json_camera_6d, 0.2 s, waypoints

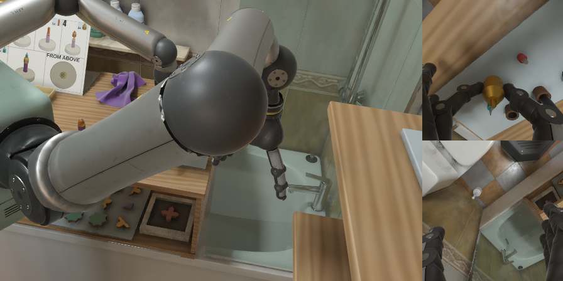R 80 64 815, -10 79 61, -74 -47 49, 126, tips 0 -75 145, 23 74 147, 0 74 147, -23 74 147. L -147 -6 1288, -10 79 61, -61 -53 59, 21, tips 0 21 144, 23 -79 144, 0 -18 146, -23 -81 144. Base. Camera 863, 10 -79 -61
{"right": {"position": [0.080, 0.064, 0.815], "rotation": [-0.667, 0.398, -0.629, -0.738, -0.468, 0.486], "gripper": 0.126, "thumb": [0.000, -0.075, 0.145], "index": [0.023, 0.074, 0.147], "middle": [0.000, 0.074, 0.147], "ring": [-0.023, 0.074, 0.147]}, "left": {"position": [-0.147, -0.006, 1.288], "rotation": [-0.785, 0.315, -0.534, -0.612, -0.531, 0.586], "gripper": 0.021, "thumb": [0.000, 0.021, 0.144], "index": [0.023, -0.079, 0.144], "middle": [0.000, -0.018, 0.146], "ring": [-0.023, -0.081, 0.144]}, "base": [0.000, 0.000, 0.000]}

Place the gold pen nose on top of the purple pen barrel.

{"right": {"position": [0.079, 0.064, 0.815], "rotation": [-0.667, 0.399, -0.629, -0.738, -0.467, 0.487], "gripper": 0.126, "thumb": [0.000, -0.075, 0.145], "index": [0.023, 0.074, 0.147], "middle": [0.000, 0.074, 0.147], "ring": [-0.023, 0.074, 0.147]}, "left": {"position": [-0.144, -0.027, 1.272], "rotation": [-0.779, 0.320, -0.539, -0.619, -0.529, 0.581], "gripper": 0.006, "thumb": [0.000, 0.005, 0.139], "index": [0.023, -0.078, 0.145], "middle": [0.000, 0.005, 0.137], "ring": [-0.023, -0.078, 0.145]}, "base": [0.000, 0.000, 0.000]}
